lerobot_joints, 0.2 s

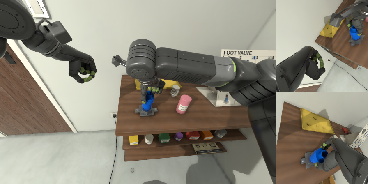R joints 126 25 -87 104 76 -113 112, 530 -106 934, 0 0 -100, 77 -64 0, 50, tips 15 14 124, 24 79 125, 6 79 125, -11 43 56, -22 42 51. L joints 113 38 -57 99 82 -95 30, 549 131 1014, 0 0 -100, -87 50 0, 0, tips 17 -40 106, 19 -50 107, 7 -44 67, -10 -42 59, -21 -41 54. Torso joints 122. Base. Head -8 22. Camera 224 -11 1203, 78 -12 -61, -13 -99 4
{"right_j1.pos": 125.8, "right_j2.pos": 25.2, "right_j3.pos": -87.3, "right_j4.pos": 104.4, "right_j5.pos": 76.4, "right_j6.pos": -112.9, "right_j7.pos": 111.7, "right_grip.pos": 52, "right_thumb_x.pos": 15.2, "right_thumb_y.pos": 13.8, "right_thumb_z.pos": 124.5, "right_index_x.pos": 24.0, "right_index_y.pos": 78.8, "right_index_z.pos": 125.4, "right_middle_x.pos": 5.9, "right_middle_y.pos": 79.0, "right_middle_z.pos": 125.2, "right_ring_x.pos": -10.5, "right_ring_y.pos": 43.4, "right_ring_z.pos": 55.8, "right_little_x.pos": -21.8, "right_little_y.pos": 41.6, "right_little_z.pos": 51.3, "left_j1.pos": 112.9, "left_j2.pos": 37.8, "left_j3.pos": -56.8, "left_j4.pos": 98.8, "left_j5.pos": 82.1, "left_j6.pos": -94.7, "left_j7.pos": 29.5, "left_grip.pos": 0, "left_thumb_x.pos": 17.1, "left_thumb_y.pos": -40.3, "left_thumb_z.pos": 105.8, "left_index_x.pos": 19.4, "left_index_y.pos": -50.1, "left_index_z.pos": 107.0, "left_middle_x.pos": 6.6, "left_middle_y.pos": -43.7, "left_middle_z.pos": 66.6, "left_ring_x.pos": -9.7, "left_ring_y.pos": -41.7, "left_ring_z.pos": 59.1, "left_little_x.pos": -21.0, "left_little_y.pos": -40.6, "left_little_z.pos": 53.8, "t1.pos": 122.0, "forward.pos": 0.0, "left.pos": 0.0, "turn_left.pos": 0.0, "pan.pos": -7.6, "tilt.pos": 22.1}

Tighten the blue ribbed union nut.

{"right_j1.pos": 125.7, "right_j2.pos": 25.2, "right_j3.pos": -87.3, "right_j4.pos": 104.6, "right_j5.pos": 76.5, "right_j6.pos": -113.1, "right_j7.pos": 112.0, "right_grip.pos": 37, "right_thumb_x.pos": 17.2, "right_thumb_y.pos": 34.6, "right_thumb_z.pos": 121.4, "right_index_x.pos": 22.6, "right_index_y.pos": 69.1, "right_index_z.pos": 124.1, "right_middle_x.pos": 5.5, "right_middle_y.pos": 68.9, "right_middle_z.pos": 122.5, "right_ring_x.pos": -10.8, "right_ring_y.pos": 43.7, "right_ring_z.pos": 55.4, "right_little_x.pos": -21.2, "right_little_y.pos": 41.1, "right_little_z.pos": 51.7, "left_j1.pos": 112.9, "left_j2.pos": 37.8, "left_j3.pos": -56.8, "left_j4.pos": 98.8, "left_j5.pos": 82.1, "left_j6.pos": -94.7, "left_j7.pos": 29.5, "left_grip.pos": 0, "left_thumb_x.pos": 17.4, "left_thumb_y.pos": -43.0, "left_thumb_z.pos": 104.3, "left_index_x.pos": 19.4, "left_index_y.pos": -48.3, "left_index_z.pos": 106.1, "left_middle_x.pos": 6.5, "left_middle_y.pos": -43.7, "left_middle_z.pos": 67.0, "left_ring_x.pos": -9.8, "left_ring_y.pos": -41.1, "left_ring_z.pos": 59.6, "left_little_x.pos": -20.7, "left_little_y.pos": -40.2, "left_little_z.pos": 53.7, "t1.pos": 121.9, "forward.pos": 0.1, "left.pos": 0.0, "turn_left.pos": 0.0, "pan.pos": -7.6, "tilt.pos": 22.1}
